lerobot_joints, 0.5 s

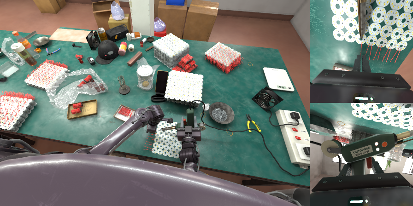R joints 10 26 -82 82 66 -17 20, 474 -98 885, 97 3 -23, -10 96 -27, 54. L joints 8 8 -31 76 -24 -83 148, 420 106 778, -1 16 -99, -100 -8 -1, 5. Torso joints 870. Base. Head 12 58. Camera 123 13 1566, 52 11 -85, 21 -98 0
{"right_j1.pos": 10.4, "right_j2.pos": 26.5, "right_j3.pos": -81.5, "right_j4.pos": 82.1, "right_j5.pos": 66.4, "right_j6.pos": -16.9, "right_j7.pos": 20.5, "right_grip.pos": 49, "left_j1.pos": 7.8, "left_j2.pos": 7.9, "left_j3.pos": -30.5, "left_j4.pos": 76.2, "left_j5.pos": -24.4, "left_j6.pos": -83.0, "left_j7.pos": 147.8, "left_grip.pos": 4, "t1.pos": 870.0, "forward.pos": 0.0, "left.pos": 0.0, "turn_left.pos": 0.0, "pan.pos": 12.0, "tilt.pos": 57.9}

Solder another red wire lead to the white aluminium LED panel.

{"right_j1.pos": 10.8, "right_j2.pos": 25.6, "right_j3.pos": -81.2, "right_j4.pos": 81.1, "right_j5.pos": 65.8, "right_j6.pos": -16.9, "right_j7.pos": 20.5, "right_grip.pos": 41, "left_j1.pos": -7.0, "left_j2.pos": 12.8, "left_j3.pos": -12.4, "left_j4.pos": 89.9, "left_j5.pos": -31.3, "left_j6.pos": -80.2, "left_j7.pos": 139.2, "left_grip.pos": 7, "t1.pos": 870.2, "forward.pos": 0.0, "left.pos": 0.0, "turn_left.pos": 0.0, "pan.pos": 11.9, "tilt.pos": 57.9}
